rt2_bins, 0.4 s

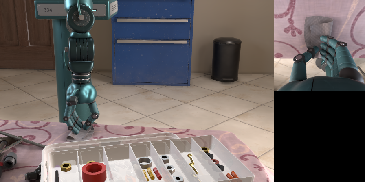R 593 172 440, 0 -4 -100, 0 -100 4, 4, tips 0 -12 144, 35 11 147, 12 11 147, -12 10 146, -35 11 147. Camera 1595 414 886, -95 -6 -31, -7 100 0

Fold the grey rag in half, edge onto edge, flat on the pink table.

0 128 125 129 128 128 128 203 128 120 128 128 132 128 128 133 128 128 135 127 128 132 128
